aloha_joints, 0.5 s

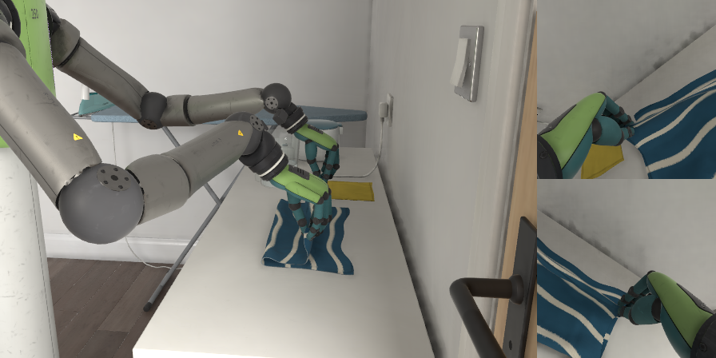R joints 41 39 -58 106 18 -76 74, 576 -169 76, 10 10 -99, 96 -27 7, 0, tips 15 39 126, 22 51 126, 4 50 126, -12 47 121, -28 49 109. L joints 46 21 -42 74 33 -61 14, 692 134 77, 5 -1 -100, -95 31 -6, 0, tips 14 -41 125, 21 -52 126, 3 -50 125, -12 -47 122, -28 -49 109. Camera 320 -1061 442, 19 94 -28, 98 -20 0
[0.805, 0.372, -0.738, 1.300, 0.582, -1.066, 0.251, 0.00, 0.014, -0.041, 0.125, 0.021, -0.052, 0.126, 0.003, -0.050, 0.125, -0.012, -0.047, 0.122, -0.028, -0.049, 0.109, 0.722, 0.681, -1.010, 1.842, 0.317, -1.327, 1.294, 0.00, 0.015, 0.039, 0.126, 0.022, 0.051, 0.126, 0.004, 0.050, 0.126, -0.012, 0.047, 0.121, -0.028, 0.049, 0.109]

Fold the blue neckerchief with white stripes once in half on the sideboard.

[0.874, 0.248, -0.760, 0.985, 0.597, -0.915, 0.148, 0.00, 0.017, -0.057, 0.119, 0.020, -0.041, 0.122, 0.004, -0.046, 0.123, -0.012, -0.047, 0.122, -0.028, -0.049, 0.109, 0.735, 0.618, -1.029, 1.626, 0.309, -1.207, 1.281, 0.00, 0.016, 0.057, 0.120, 0.021, 0.041, 0.122, 0.005, 0.045, 0.123, -0.012, 0.047, 0.121, -0.028, 0.049, 0.109]
